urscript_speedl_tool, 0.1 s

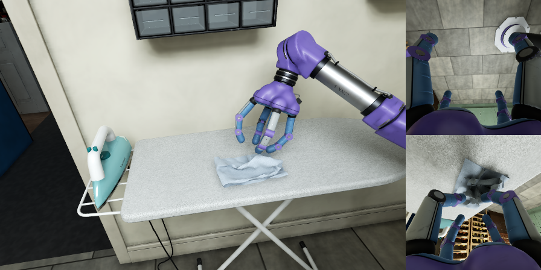R 134 393 578, -39 89 -25, -9 -31 -95, 65, tips 0 -37 179, 37 0 179, 0 47 179, -47 0 179. L -191 277 -96, 0 100 0, 65 0 76, 195, tips 0 110 179, 110 0 179, 0 -110 179, -110 0 179. Camera 1357, -4 52 85, 100 7 0

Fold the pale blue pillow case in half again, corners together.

speedl(in_tool([0.004, -0.007, -0.009, 0.00, 0.00, 0.00]), a=5) # right
rq_move(170) # right
set_thumb([0.000, 0.000, 0.000]) # right
set_index([0.000, 0.000, 0.000]) # right
set_middle([0.000, 0.000, 0.000]) # right
set_ring([0.000, 0.000, 0.000]) # right
speedl(in_tool([0.000, 0.000, 0.000, 0.00, 0.00, 0.00]), a=5) # left
rq_move(0) # left
set_thumb([0.000, 0.000, 0.000]) # left
set_index([0.000, 0.000, 0.000]) # left
set_middle([0.000, 0.000, 0.000]) # left
set_ring([0.000, 0.000, 0.000]) # left
